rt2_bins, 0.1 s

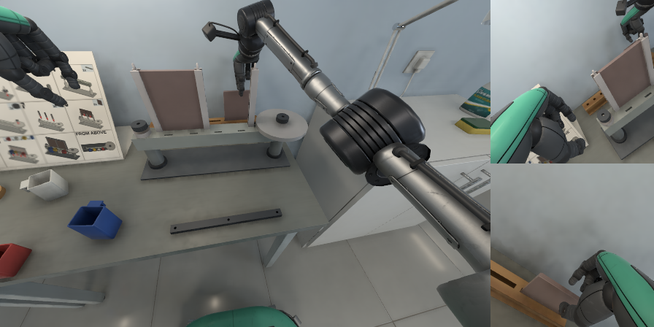R 788 -79 159, 0 0 -100, 100 5 0, 17, tips 15 24 125, 15 69 126, 6 43 75, -10 40 66, -21 39 60. L 533 246 273, 16 -10 -98, -98 9 -17, 17, tips 15 -24 125, 15 -69 126, 6 -44 74, -10 -40 66, -21 -39 60. Base. Head -8 30. Camera 221 -12 403, 66 -12 -74, -13 -99 4

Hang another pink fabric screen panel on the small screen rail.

0 128 128 126 128 128 128 209 128 128 128 128 128 128 128 128 128 128 128 128 128 128 128 128 128 128 128 128 128 211 128 128 128 128 128 128 128 128 128 128 128 128 128 128 128 128 128 128 128 128
